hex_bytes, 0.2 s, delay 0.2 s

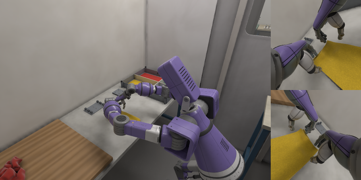R -154 891 1164, 0 100 0, -98 0 22, 47, tips 15 16 125, 21 78 125, 4 78 125, -13 79 122. L -226 895 1081, 0 100 0, 39 0 -92, 47, tips 15 -16 124, 21 -78 126, 4 -78 125, -13 -78 122. Base. Camera 1760, -1 52 85, 100 2 0

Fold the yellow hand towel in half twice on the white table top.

7E37C07838008008007BA8008008008008008008008008008008008007F284477E8008008007B3800800800800800800800800800800800800800800800
